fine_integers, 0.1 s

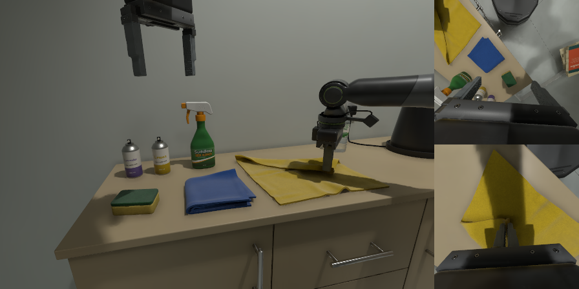R 366 -409 34, 0 -6 -100, 5 100 -6, 4. L 598 -42 309, 0 0 -100, 0 100 0, 110. Camera 299 244 286, 55 -79 -29, -83 -56 -4
36608,-40948,3377,-766,-31382,975,449,59846,-4229,30939,61,-31393,-25,11000

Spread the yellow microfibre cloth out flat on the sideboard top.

36727,-41239,3721,-627,-31327,1016,552,59830,-4231,30944,57,-31403,-9,11000
